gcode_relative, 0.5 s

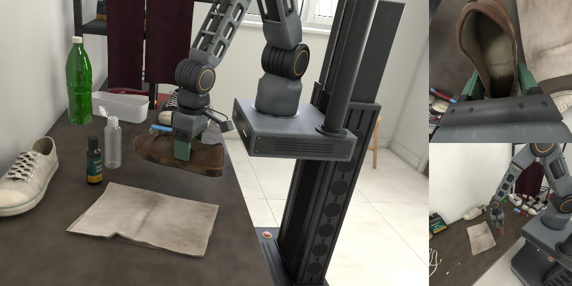R 356 253 118, 0 0 -100, 48 87 0, 62. Camera 427 1039 498, -16 -90 -41, -99 12 12

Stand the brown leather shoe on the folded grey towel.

G91 G1 X44.3 Y107.7 Z-4.6 A0.0 B0.1 C9.6 S51.9
